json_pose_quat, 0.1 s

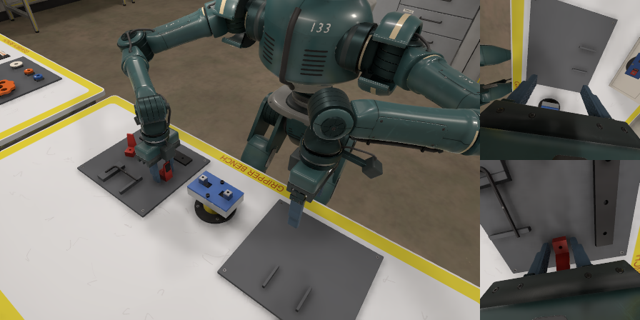R 440 -183 824, 0 0 -100, -100 -1 0, 40. L 429 225 982, 1 0 -100, 100 0 1, 85. Base. Camera 825 345 1459, -60 -42 -68, -59 80 3
{"right": {"position": [0.440, -0.183, 0.824], "rotation": [0.001, -0.711, 0.703, 0.001], "gripper": 0.040}, "left": {"position": [0.429, 0.225, 0.982], "rotation": [0.002, 0.706, 0.708, 0.003], "gripper": 0.085}, "base": [0.000, 0.000, 0.000]}

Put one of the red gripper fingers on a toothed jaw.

{"right": {"gripper": 0.000}}
